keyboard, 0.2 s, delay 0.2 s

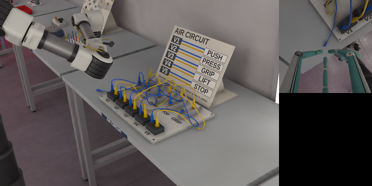R -279 799 1704, -11 99 8, -60 0 -80, 22, tips 0 -18 199, 15 9 199, -15 9 199. Base. Camera 902, -3 48 88, 100 7 0

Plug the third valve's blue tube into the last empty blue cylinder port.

> d2 f15 s1 q1 x7 thumb 0 3 0 index -4 -3 0 middle 4 -2 -1
